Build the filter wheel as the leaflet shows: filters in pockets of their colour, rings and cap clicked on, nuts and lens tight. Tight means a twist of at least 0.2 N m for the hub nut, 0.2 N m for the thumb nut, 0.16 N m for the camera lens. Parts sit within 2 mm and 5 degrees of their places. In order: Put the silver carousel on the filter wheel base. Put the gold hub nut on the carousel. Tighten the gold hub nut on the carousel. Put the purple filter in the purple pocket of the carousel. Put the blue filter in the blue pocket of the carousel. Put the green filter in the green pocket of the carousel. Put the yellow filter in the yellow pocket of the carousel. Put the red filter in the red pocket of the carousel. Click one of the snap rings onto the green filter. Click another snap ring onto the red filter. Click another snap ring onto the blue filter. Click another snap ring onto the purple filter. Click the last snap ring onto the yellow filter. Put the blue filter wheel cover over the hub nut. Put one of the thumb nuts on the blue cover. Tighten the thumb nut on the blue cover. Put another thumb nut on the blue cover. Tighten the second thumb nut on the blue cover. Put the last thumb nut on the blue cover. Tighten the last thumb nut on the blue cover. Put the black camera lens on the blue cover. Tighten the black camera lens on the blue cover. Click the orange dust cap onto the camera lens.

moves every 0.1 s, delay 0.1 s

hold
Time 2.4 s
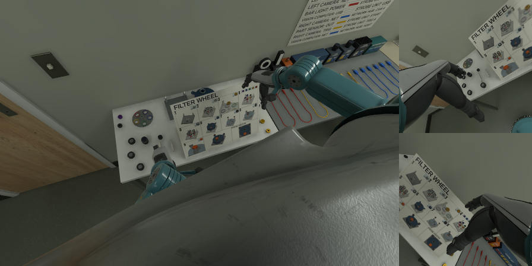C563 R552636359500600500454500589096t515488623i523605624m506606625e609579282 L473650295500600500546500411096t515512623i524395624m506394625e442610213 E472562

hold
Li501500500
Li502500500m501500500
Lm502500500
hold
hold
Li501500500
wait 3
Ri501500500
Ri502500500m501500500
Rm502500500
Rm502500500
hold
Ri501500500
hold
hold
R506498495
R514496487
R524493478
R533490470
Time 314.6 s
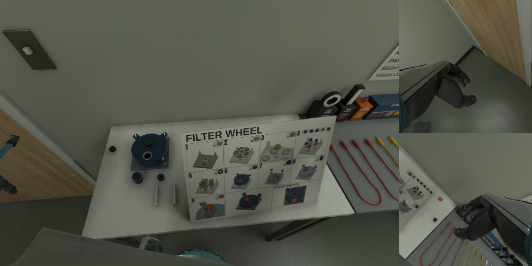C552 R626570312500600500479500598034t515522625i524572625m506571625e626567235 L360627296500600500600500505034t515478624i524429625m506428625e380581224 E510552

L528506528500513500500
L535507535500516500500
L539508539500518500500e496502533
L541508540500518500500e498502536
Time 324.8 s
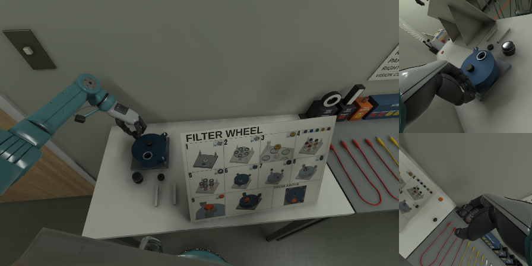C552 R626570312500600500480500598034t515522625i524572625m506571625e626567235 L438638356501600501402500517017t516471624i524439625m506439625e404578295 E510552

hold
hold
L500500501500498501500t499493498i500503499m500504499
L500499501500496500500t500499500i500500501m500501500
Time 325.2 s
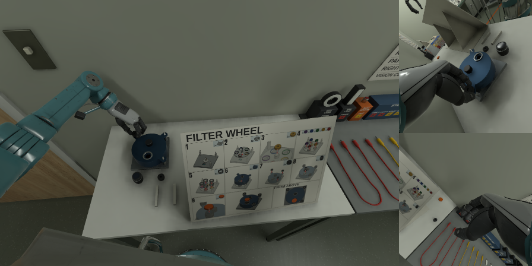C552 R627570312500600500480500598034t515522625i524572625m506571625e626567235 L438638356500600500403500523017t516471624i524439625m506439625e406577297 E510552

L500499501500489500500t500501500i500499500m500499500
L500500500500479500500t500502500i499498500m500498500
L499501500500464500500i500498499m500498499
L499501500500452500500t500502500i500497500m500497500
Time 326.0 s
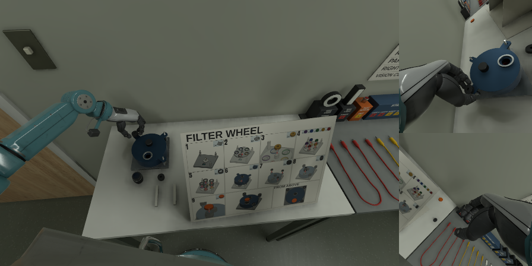C552 R627570312500600500479500598034t515522625i524572625m506571625e626567235 L438638356499600499421499439026t516475625i524434626m506435625e391583278 E510552

L500500500501451500500
L501500500500447500500
L501500500500445500500t499500500
L500500500500444501500
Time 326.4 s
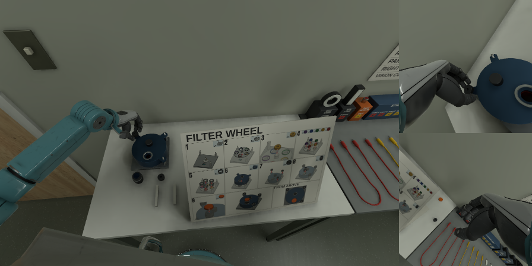C552 R627570312500600500479500598034t515522625i524572625m506571625e626567235 L438638356500600500482500402027t516475625i524432626m506433625e396592270 E510552

L500501500500444501500
L501501500500444501500
L501501500499444501500
L501500500499445501500
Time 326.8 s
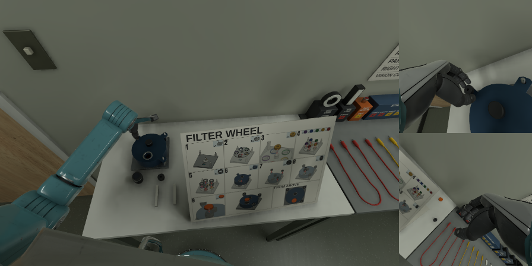C552 R626570312500600500479500598034t515522625i524572625m506571625e626567235 L438638356501600501559500420027t515475624i524432626m506433625e417603273 E510552

L502500499499455501500
L503500498499476501500
hold
hold
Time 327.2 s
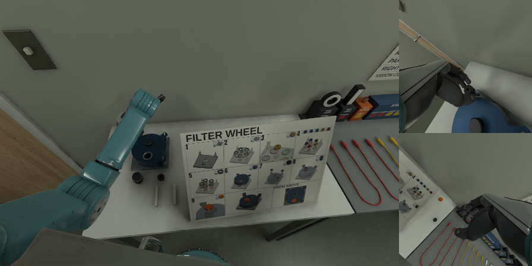C552 R626570312500600500480500598034t515522625i524572625m506571625e626567235 L438637356500600501595500469027t515475624i524432626m506433625e434602281 E510552

hold
hold
L500501500499504500500t500497500i500503500m501501500
L500501500499509500500t500492500i500506500m501507500e489501497
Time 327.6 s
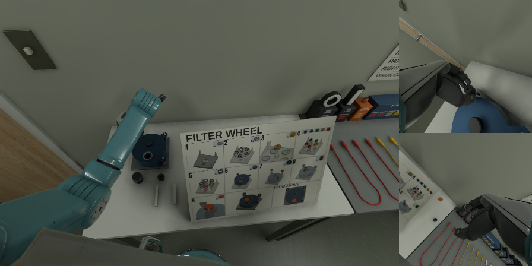C552 R627570312500600500479500598034t515522625i524572625m506571625e626567235 L438638356500600500595500469027t515475624i524432626m506433625e435602281 E510552

L500501500500517500500t500495500m500509500
L499500500500525500500t500495500i500506500m500499500
L500500500500537499500t500498499i500502499m500501499
L500501500500548499500t500492498i499504499m500502499
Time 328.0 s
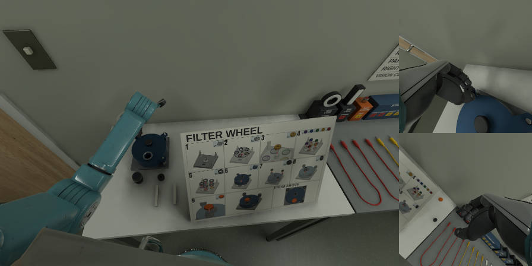C552 R626570312500600500479500598034t515522625i524572625m506571625e626567235 L438637356500600500585500447020t516471625i524437626m506436626e428603278 E510552

L499501500500553500500t500489496i499504498m500506498e447491480
L499500500500554500500t500488496i499505498
L499500500500554499500t500488497i499506498m500506498
L499500500500554499500
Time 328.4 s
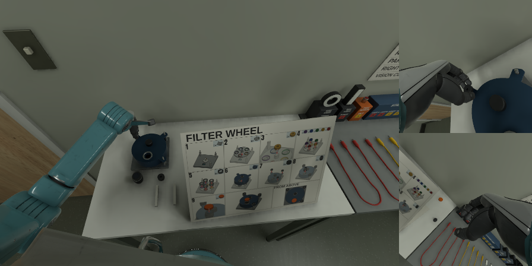C552 R627570312500600500479500598034t515522625i524572625m506571625e626567235 L438638356499600500527500404017t516470624i524438625m507436625e407600270 E510552

L499500500500553499500t499488497
L499500501500551499500
L499500501500549499500
L498500501499547499500
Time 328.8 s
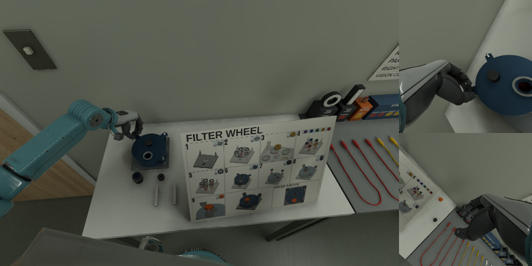C552 R627570312500600500479500598034t515522625i524572625m506571625e626567235 L438638356499600500451499413017t515470624i524438625m507436625e392587272 E510552

L498500502499549499500
L499500502500552499500
L500500502500553499500
L500500502500554499500
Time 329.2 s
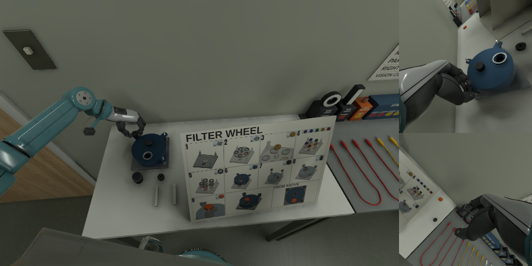C552 R626570312500600500480500598034t515522625i524572625m506571625e626567236 L438638356499600500406499467017t516469624i524438625m507437625e395582284 E510552

L501499502500541499500
L501499502500519500500
L501499501
hold
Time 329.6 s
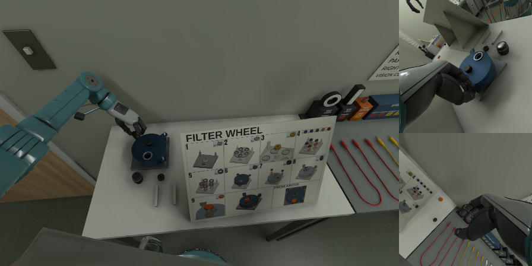C552 R626570312500600500480500598034t515522625i524572625m506571625e626567235 L438638356501600500403501522017t517469624i524438625m507437625e406578296 E510552

Lt498489497i499505499
L501499501499499500500t499495498i500502499m500502499
L501499501500497500500t500501500i500500499m500499500
L501499501500491500500i500499500
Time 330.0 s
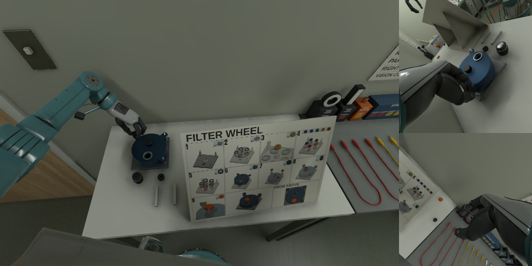C552 R627570312500600500479500598034t515522625i524572625m506571625e626567235 L438638356500600500402500522018t516470624i524438625m507437625e407578297 E510552

L500499501500484500500t500501500i500498500m500498500
L500500501500471500500t500501500i500497500m500497500
L500501500500456500500t500503500i500497500m500496500
L499501499500448500500i500497500m500498500
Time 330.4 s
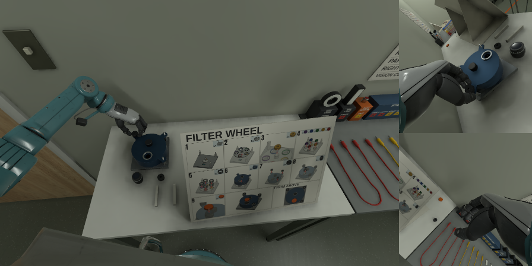C552 R626570312500600500479500598034t515522625i524572625m506571625e626567235 L438638356500600500401500488023t516473625i524435625m507434625e401580290 E510552

L500500499500447500500m500499500e477509463
L501500499500448499500t499500500e490515468
L501500500501450500500
L501500500501451500500e511523480
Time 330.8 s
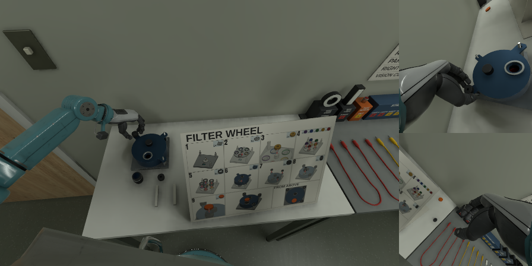C552 R627570312500600500479500598034t515522625i524572625m506571625e626567235 L438638356500600499437499423027t516475625i524433625m507433625e391585275 E510552

L500500500501449500500
L500501500500445500500
L500500500500444501500
L500500500500444501500
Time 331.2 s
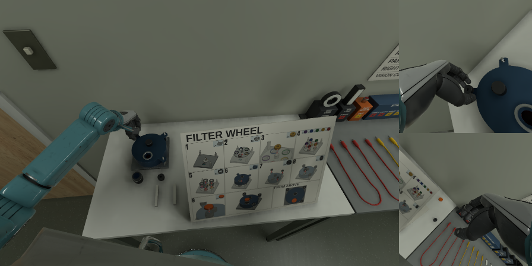C552 R626570312500600500479500598034t515522625i524572625m506571625e626567235 L438638356501600500508500400027t516474625i524433625m507433625e400596269 E510552

L500500500500444501500
L501501500499444501500
L501501500499444501500
L502500499499451501500e545493527
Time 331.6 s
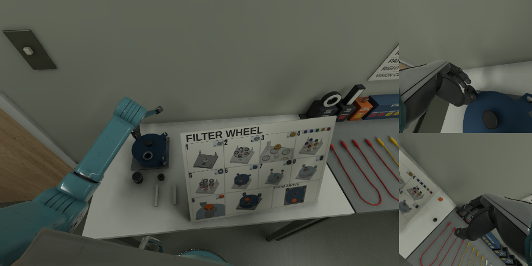C552 R626570312500600500480500598034t515522625i524572625m506571625e626567235 L438638356501600501579499438027t516474625i524433625m507433625e423604274 E510552

L502500499499472501500
hold
L500501499499499501500
hold
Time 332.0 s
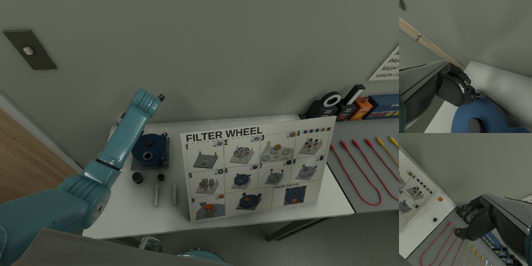C552 R627570312500600500479500598034t515522625i524572625m506571625e626567235 L438638356501600501595500469027t516474625i524433625m507433625e435602281 E510552

L501500500499501500500t499495500i500503500m500504500
L501500500500505500500t499494500i500509500m500505500
L500500500500510500500i500505500
L500501499500518500500i500505500m500499500
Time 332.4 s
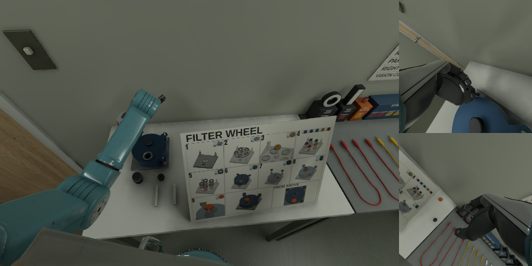C552 R627570312500600500479500598034t515522625i524572625m506571625e626567235 L438638356500600500594500465020t515471625i524437626m507435626e434602281 E510552

L500501499500528500500t500495498i499501499m500502499
L500501500500540500500t500491497i499503499m499504498
L499501500500549500500t501487496i498504498m499507497
L499500500500553500500t500488497e445490481
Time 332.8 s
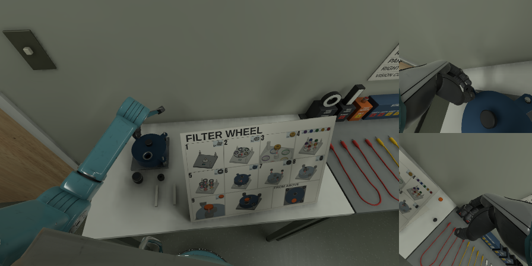C552 R626570312500600500479500598034t515522625i524572625m506571625e626567235 L438638356500600500567500426018t516469624i524437625m506435625e424604275 E510552

L498500500500554499500i499505499
L499500500499554499500m500505499
L499500500500554499500
L499500501500553499500t499489497
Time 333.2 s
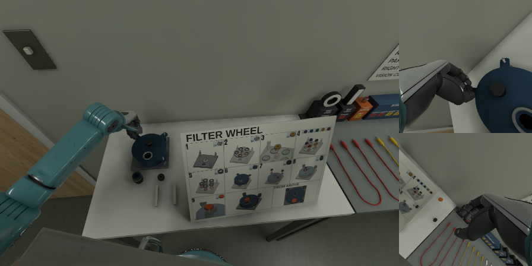C552 R626570312500600500479500598034t515522625i524572625m506571625e626567235 L439638356499600499494499400017t516469624i524438625m506436625e402597269 E510552

L499500501500551499500
L498500501500549499500
L498500502500547499500
L499500502500549499500
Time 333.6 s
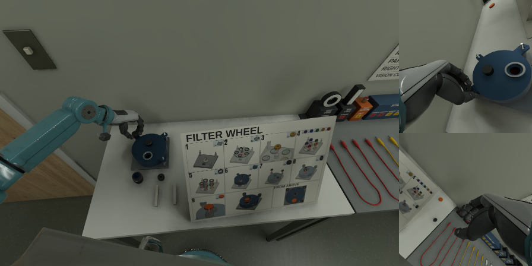C552 R626570312500600500479500598034t515522625i524572625m506571625e626567235 L438638355499600500428499431017t516469624i524438625m506436625e391585274 E510552

L500500502500552499500
L500500502500554499500t498489496
L500500502500553500500
L501499501499537500500
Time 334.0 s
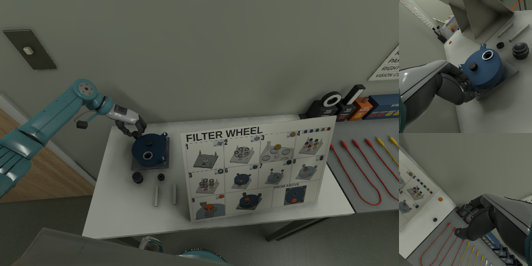C552 R627570312500600500480500598034t515522625i524572625m506571625e626567235 L438638356500600501400500500017t516469624i524437626m506437625e399581288 E510552

L501499501499516500500
L501499501
Lt497489497
Lt497491498i499504499m500503499
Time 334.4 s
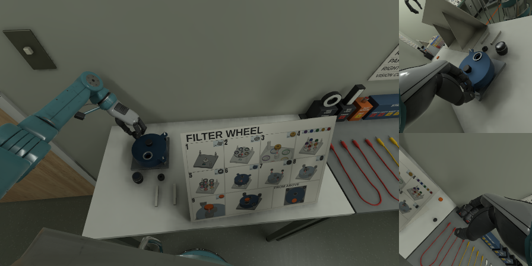C552 R627570312500600500479500598034t515522625i524572625m506571625e626567235 L438638356500600500403500523017t516469624i524438626m506437625e407578297 E510552

L501499501500498500500t499496499i500502499m500501499
L501499501500496500500t501500500i500499500m500499500
L501499501500490500500t501501500m500499500
L501499501500482500500t500501500i500498500m500498500
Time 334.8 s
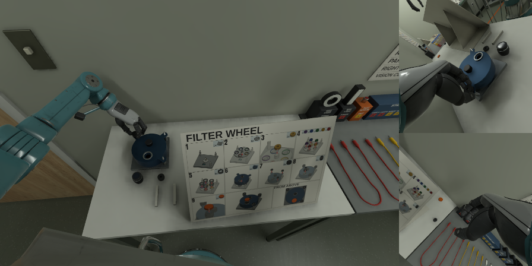C552 R627570312500600500479500598034t515522625i524572625m506571625e626567235 L438638356500600500402500519020t516471624i524437625m506436625e406578296 E510552

L500500500500467500500t499501499i500497500m500497500
L499501500500454500500t500501499i500497500
L499501499500448500500t500501499
L500500499500448500500t500501500i500497500m500499500
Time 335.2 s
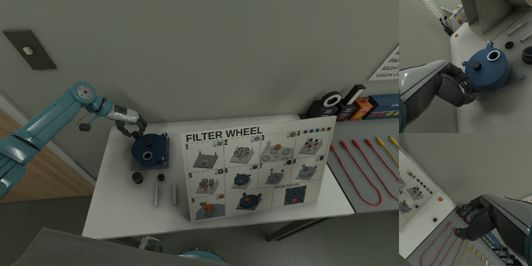C552 R627570312500600500479500598034t515522625i524572625m506571625e626567235 L438638356499600499406499466024t516473624i524434626m506433625e397582286 E510552

L501499499501451500500i500498500e486508472
L501500500501453500500t499501501i500499500
L501500500501453499500
L501500500501449499500
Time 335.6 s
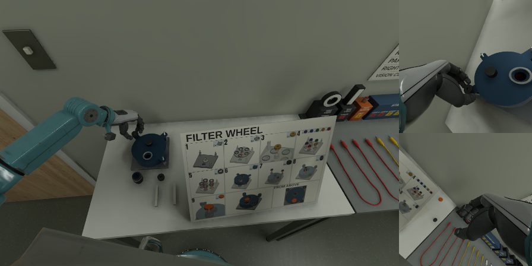C552 R626570312500600500479500598034t515522625i524572625m506571625e626567235 L438638356499600499452499412027t516474624i524432626m506432625e391585273 E510552

L500500500500446500500
L500500501500444501500
L500500501500444501500
L500500500500444501500m501500500
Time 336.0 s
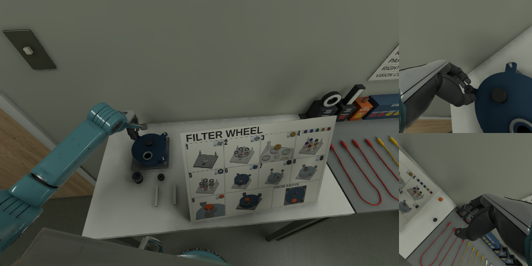C552 R626570312500600500480500598034t515522625i524572625m506571625e626567235 L438637356501600500528500404027t515474625i524432626m506432625e403597270 E510552

L501501499499444501500
L502501499499444501500
L502501499499451501500
L502500499499472501500
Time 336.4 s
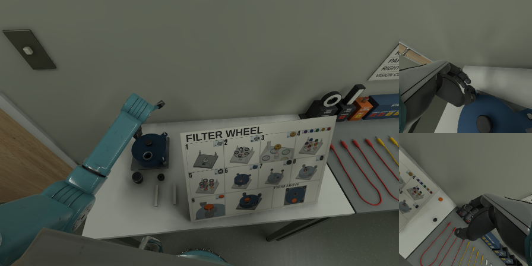C552 R626570312500600500480500598034t515522625i524572625m506571625e626567235 L438638356501600501589500454027t515474625i524432626m507432625e426603277 E510552

hold
hold
hold
hold
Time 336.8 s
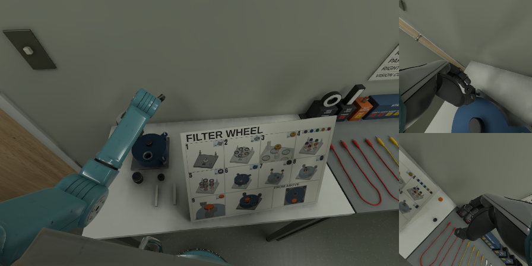C552 R627570312500600500480500598034t515522625i524572625m506571625e626567235 L438638356500600501595500469027t515474625i524432626m507432625e433602281 E510552

L501501500499504500500t500498500i500502500m500501500
L500501500500509500500t500494500i500506500m500505500
L499501500500516500500
L499500500500525500500t500495500i500506500m500505500
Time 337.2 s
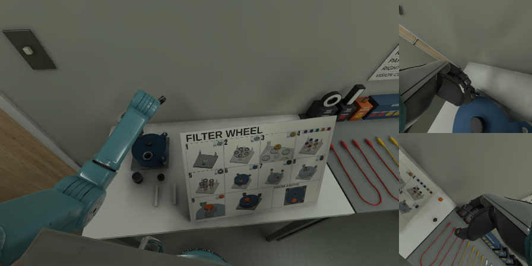C552 R626570312500600500479500598034t515522625i524572625m506571625e626567235 L438638356500600500592500460022t515471625i524435626m507434625e432602280 E510552

L500500500500537500500t500499500i500502500m499500500e462500483
L500501500500548500500t500494498i499503499m499502499
L500501500499553499500t500489497i499504498m500504498
L499501500499554499500t500487496i499505498m500505498
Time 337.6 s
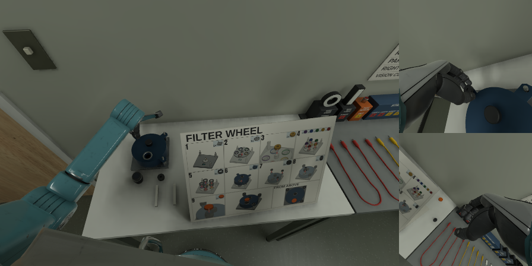C552 R626570312500600500479500598034t515522625i524572625m506571625e626567235 L438638356499600500554500416019t516470625i524437626m506436625e417602274 E510552

L499500500500554499500
L499500500500553499500m500505498
L499500500500552499500t499488497i499506499
L499500501500552499500
